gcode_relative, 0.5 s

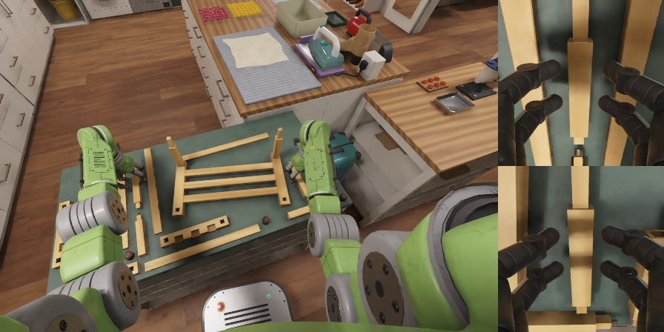R 510 -296 38, 1 -1 -100, 15 -99 1, 36, tips 18 -26 146, 18 26 146, -18 26 146, -18 -26 147. L 605 352 45, 2 0 -100, 15 -99 0, 36, tips 19 26 147, 18 -26 146, -18 -26 147, -18 26 147. Base. Camera 105 -13 800, 54 -10 -84, -19 -98 0

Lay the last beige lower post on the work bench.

T1 G91 G1 X3.7 Y13.2 Z44.6 A-2.9 B-13.6 C-3.4 S36.0
T2 G91 G1 X-9.0 Y-49.2 Z43.6 A4.1 B-18.6 C0.0 S35.6
